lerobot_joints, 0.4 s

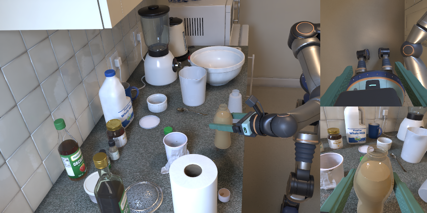R joints 65 -13 51 61 59 90 76, 450 -515 131, -47 -81 -34, -87 50 0, 63. L joints 131 1 -79 64 125 -116 76, 347 -24 372, 0 0 -100, 0 -100 0, 80. Torso joints 353. Camera 1253 -446 736, -79 -27 -55, -25 96 -10
{"right_j1.pos": 64.7, "right_j2.pos": -13.1, "right_j3.pos": 51.5, "right_j4.pos": 61.3, "right_j5.pos": 58.7, "right_j6.pos": 89.8, "right_j7.pos": 75.9, "right_grip.pos": 79, "left_j1.pos": 131.2, "left_j2.pos": 0.9, "left_j3.pos": -78.6, "left_j4.pos": 64.0, "left_j5.pos": 125.4, "left_j6.pos": -115.5, "left_j7.pos": 75.8, "left_grip.pos": 100, "t1.pos": 352.5}

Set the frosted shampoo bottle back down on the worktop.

{"right_j1.pos": 63.8, "right_j2.pos": -12.5, "right_j3.pos": 49.7, "right_j4.pos": 61.3, "right_j5.pos": 60.4, "right_j6.pos": 90.6, "right_j7.pos": 75.6, "right_grip.pos": 67, "left_j1.pos": 131.0, "left_j2.pos": 1.2, "left_j3.pos": -78.6, "left_j4.pos": 64.7, "left_j5.pos": 125.4, "left_j6.pos": -115.2, "left_j7.pos": 76.1, "left_grip.pos": 100, "t1.pos": 354.6}
